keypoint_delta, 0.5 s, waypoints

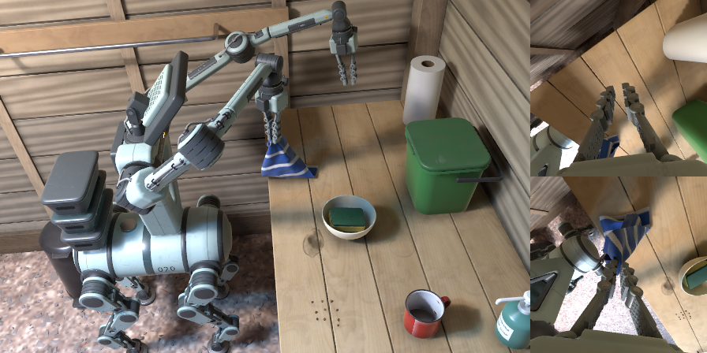R -37 911 1177, -1 100 0, 74 0 -67, 7. L 227 928 1494, 17 98 -6, 94 -18 -30, 16. Camera 1935, -5 67 74, 100 7 0

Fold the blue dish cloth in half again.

R499500500504500495498500502 L492506478505499499490500505
